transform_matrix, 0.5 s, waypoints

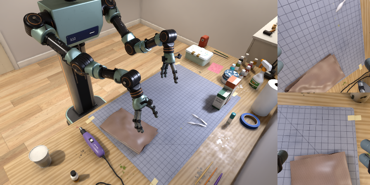R 786 -85 197, 56 -1 -83, 7 -100 6, 108, tips 0 -63 146, 12 62 147, -12 62 146. L 678 206 252, 37 -20 -91, 83 -36 42, 124, tips 0 71 145, 12 -70 146, -12 -70 147. Camera 1114 -515 916, -49 52 -70, 70 71 4
right matrix: 0.827 0.067 0.559 0.786 0.087 -0.996 -0.010 -0.085 0.556 0.057 -0.829 0.197; gripper: 0.108; thumb: 0.000 -0.063 0.146; index: 0.012 0.062 0.147; middle: -0.012 0.062 0.146
left matrix: 0.409 0.833 0.373 0.678 0.912 -0.359 -0.198 0.206 -0.031 0.421 -0.906 0.252; gripper: 0.124; thumb: 0.000 0.071 0.145; index: 0.012 -0.070 0.146; middle: -0.012 -0.070 0.147

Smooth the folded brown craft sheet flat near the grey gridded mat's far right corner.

right matrix: 0.827 0.067 0.559 0.786 0.087 -0.996 -0.010 -0.085 0.556 0.057 -0.829 0.073; gripper: 0.109; thumb: 0.000 -0.064 0.146; index: 0.012 0.063 0.146
left matrix: 0.409 0.833 0.373 0.677 0.912 -0.359 -0.197 0.206 -0.030 0.421 -0.907 0.127; gripper: 0.123; middle: -0.012 -0.070 0.146
